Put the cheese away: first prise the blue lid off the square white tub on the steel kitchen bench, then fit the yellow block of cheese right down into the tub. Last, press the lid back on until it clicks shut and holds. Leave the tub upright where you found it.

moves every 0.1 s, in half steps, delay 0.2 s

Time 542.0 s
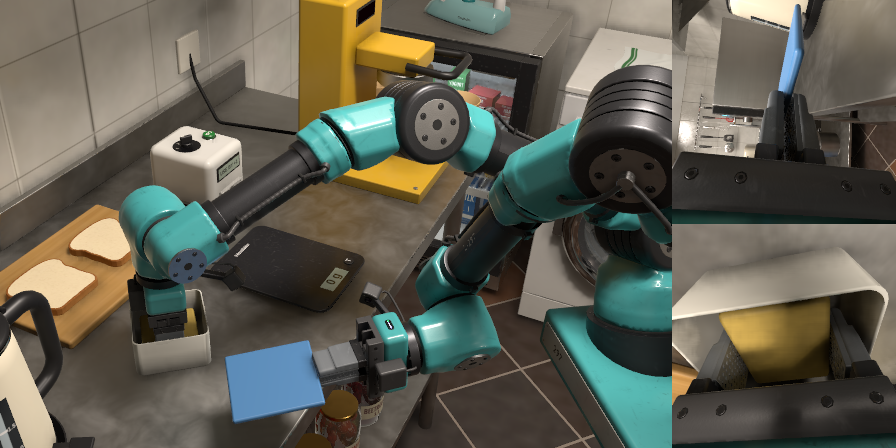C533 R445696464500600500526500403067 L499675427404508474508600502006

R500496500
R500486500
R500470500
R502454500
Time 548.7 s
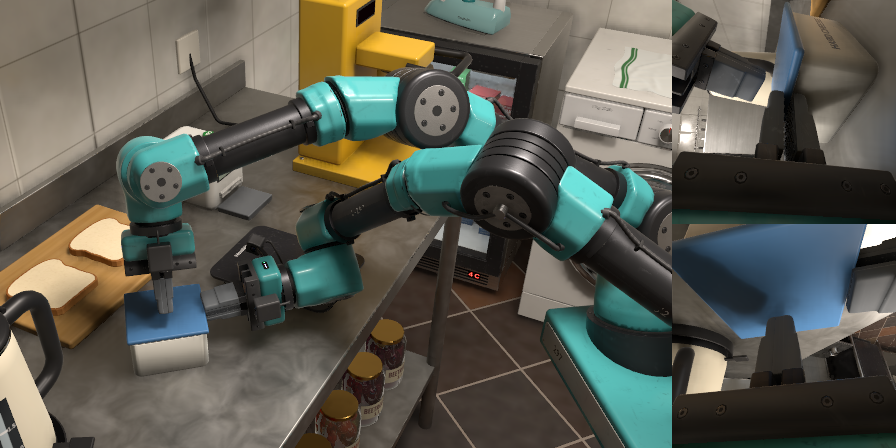C533 R446678461508594467597500524000 L458684469405508469507600502006

hold
hold
hold
R498480498 L506484501
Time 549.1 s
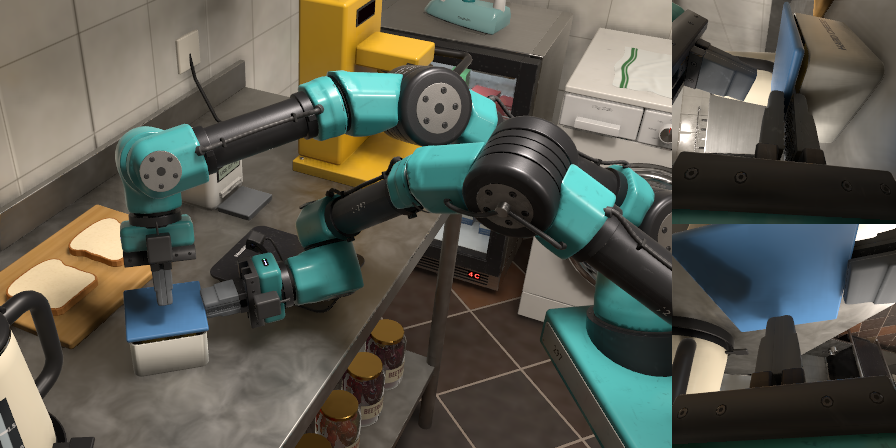C533 R446676461508594467597500524000 L458683469405508469508600502006

R499466496 L512472500
R499482496500498500500 L509488498
R498512500 L497514495500498500500
R500524500 L495522497
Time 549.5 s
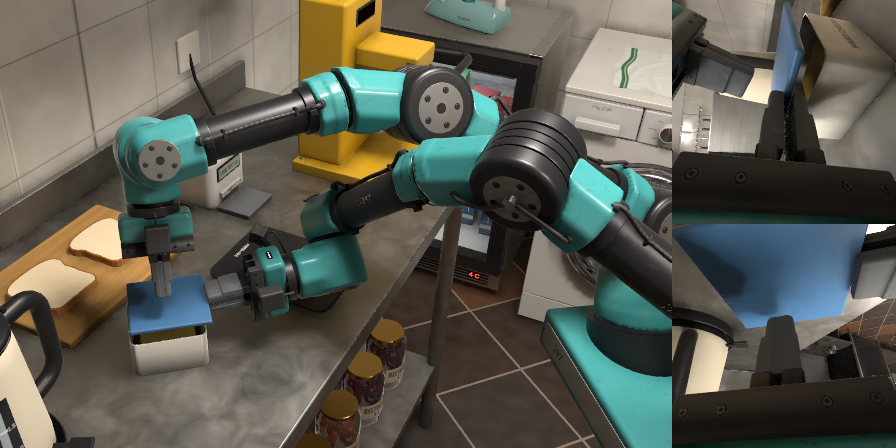C533 R446671460508594467597500524000 L460680469405508469507600502006

R500520500 L494516499
R500522500 L494512499
R500526500 L496510499
R500518500
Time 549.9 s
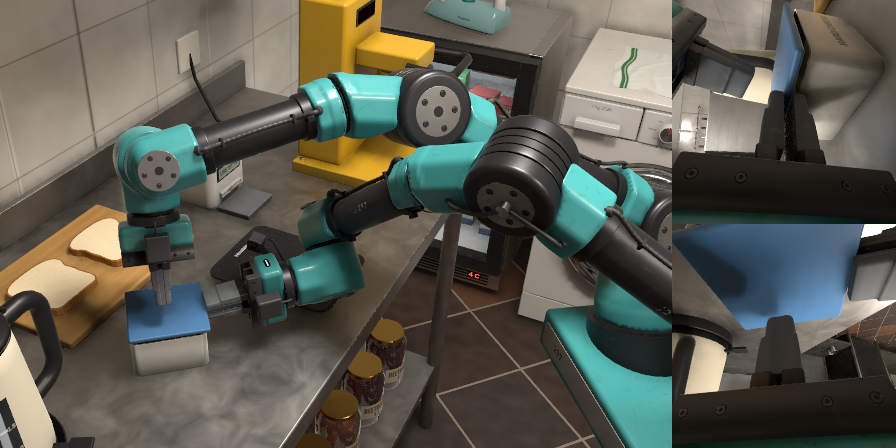C533 R446676460508594467597500525000 L459684469405508468507600502006

L500504500
hold
hold
R500518500
R500534500
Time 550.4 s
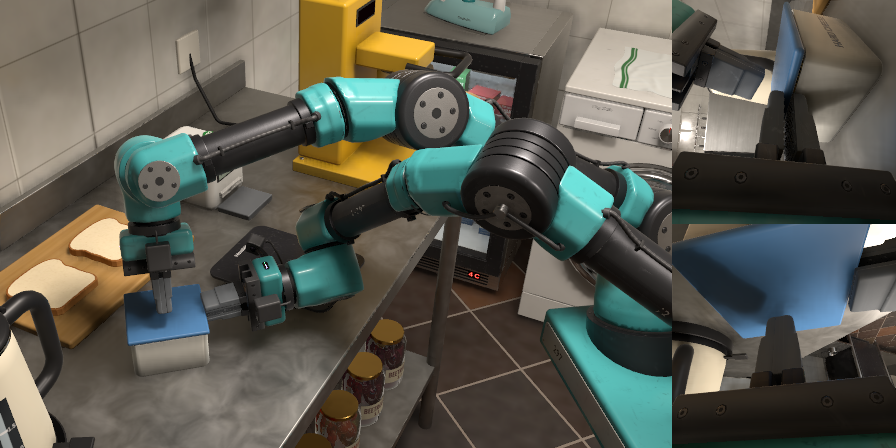C533 R446679460508594467597500525000 L458684469405507468507600502006

R500536500
R500528500
R500536500
R498544500
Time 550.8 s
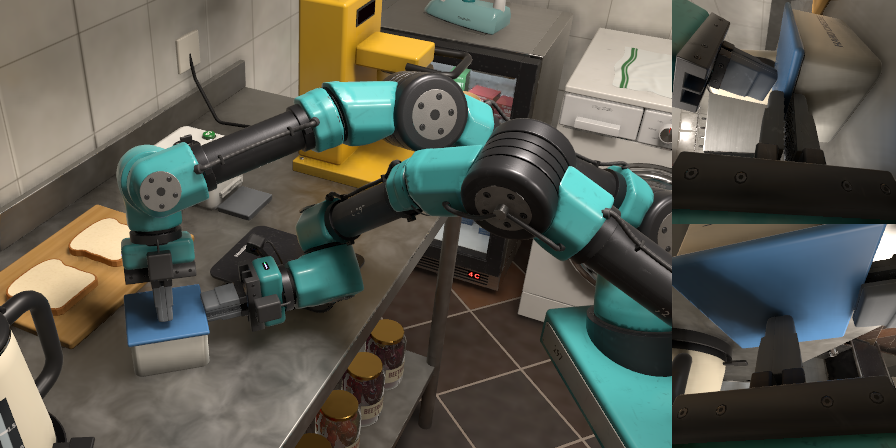C533 R446682460508594467597501525000 L458684468405507468507600502006

R498546500
R498542500
R500530500
R500514500
R500494500
R500476500
R500466500 L500500500
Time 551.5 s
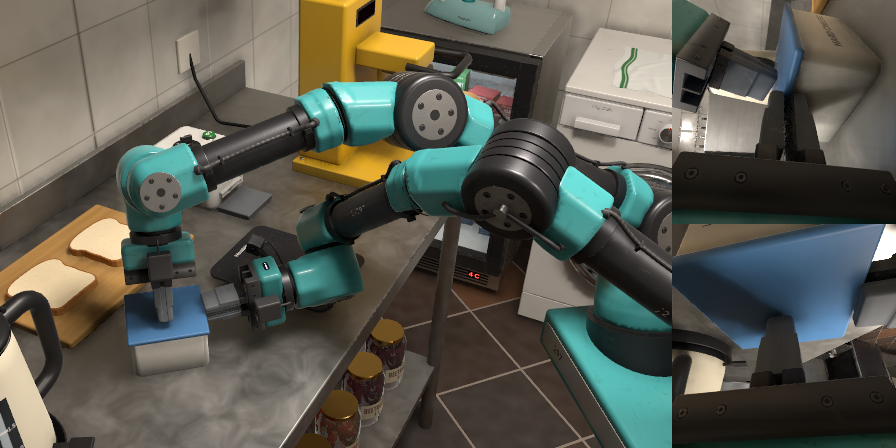C533 R446683460508594467597500525000 L458684468405507468507600502006

R500470500 L500496500
R500480500 L500492500
R500490498 L500490500
R500496500
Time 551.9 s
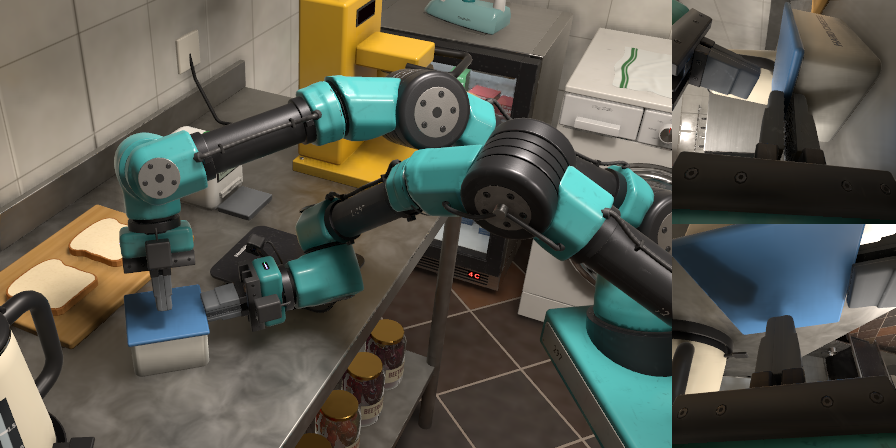C533 R446677460508594467597500525000 L458684469405508468507600502006

hold
hold
R500500500
R500498502500500500514
R496492511 L500502500
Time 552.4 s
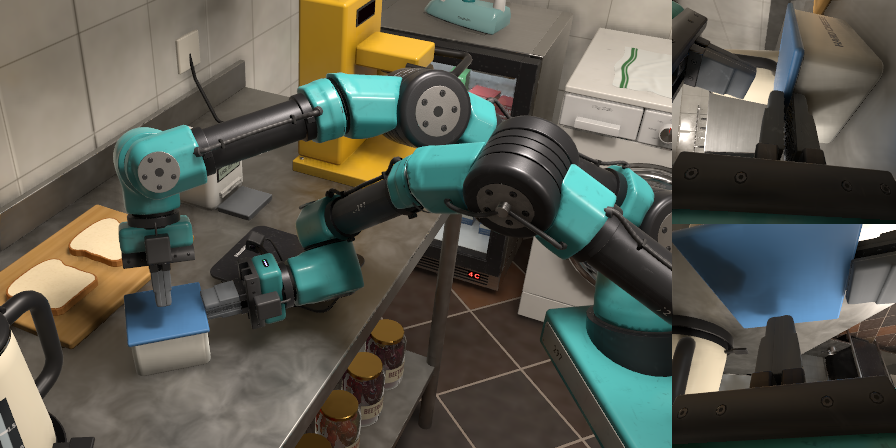C533 R446676460508594467597500525000 L458683468406508468508600502006

R493482523500500500526 L500506500
R493478527 L507506505
R493478527500500500521 L512506511
R492480529 L515502515
